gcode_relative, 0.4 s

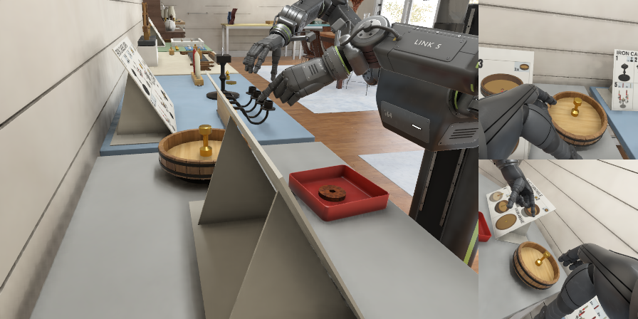R 471 -152 202, 27 21 -94, 74 58 34, 81, tips 13 -11 103, 18 89 104, 4 90 106, -10 90 102, -24 88 86. L 505 81 199, 19 -69 -70, -97 -26 -1, 60, tips 12 10 103, 13 -87 104, 5 -37 62, -8 -34 56, -18 -33 50. Base. Camera 758 753 366, -22 -89 -41, -97 23 1

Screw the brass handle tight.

T1 G91 G1 X-0.3 Y-0.1 Z0.3
T2 G91 G1 X-0.8 Y-0.5 Z0.0 A0.0 B0.0 C0.0 S59.4
